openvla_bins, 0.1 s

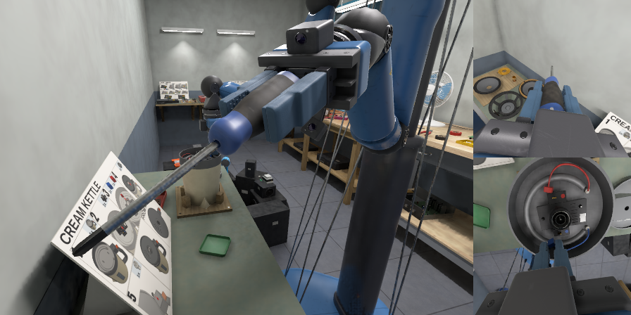R -84 -26 909, -1 94 35, -29 -33 90, 12. L 15 -34 200, -64 53 -56, -75 -24 62, 33. Base. Camera 507, 1 -94 -35

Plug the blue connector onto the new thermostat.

128 128 127 128 128 128 0 128 128 128 128 128 128 1 128 128 128
